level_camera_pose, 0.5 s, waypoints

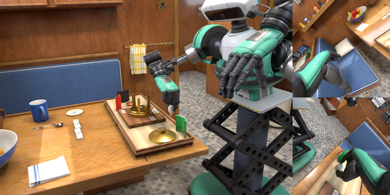R 87 360 926, 0 100 0, 54 0 -84, 11, tips 15 27 124, 15 63 125, 6 44 65, -10 41 58, -21 40 52. L 222 170 543, 0 100 0, 94 0 35, 96, tips 15 12 123, 21 -106 124, 4 -106 125, -13 -107 122, -28 -104 102. Base. Camera 471, -2 32 95, 100 5 0
R522590482500600500554500416011t500500500i500500500m500500500r500500500l500500500 L556542386500600500594500535096t500500500i500500500m500500500r500500500l500500500 B500500500

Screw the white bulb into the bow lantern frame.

R518587485500600500564500423000t501513497i502488496m500501497r500501499l500502498
